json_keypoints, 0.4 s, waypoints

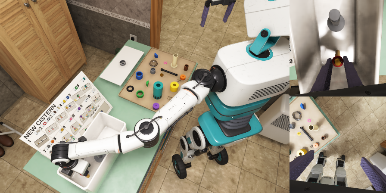R 439 -39 1188, 0 0 -100, 0 -100 0, 128. L -67 819 938, 0 0 -100, -62 -78 0, 30. Base. Camera -344 604 1849, 53 -16 -83, -30 -96 0
{"right": {"points": [438.6, -38.8, 1308.3, 438.6, 35.3, 1188.4, 438.6, -112.7, 1188.3]}, "left": {"points": [-66.4, 818.4, 1057.9, -82.5, 799.1, 937.8, -51.1, 838.4, 937.9]}, "base": [0.0, 0.0, 0.000]}

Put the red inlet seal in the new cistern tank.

{"right": {"points": [438.5, -38.4, 1308.4, 438.5, 35.6, 1188.4, 438.5, -112.4, 1188.4]}, "left": {"points": [-66.0, 818.7, 1008.6, -72.5, 811.2, 888.6, -60.0, 826.8, 888.6]}}
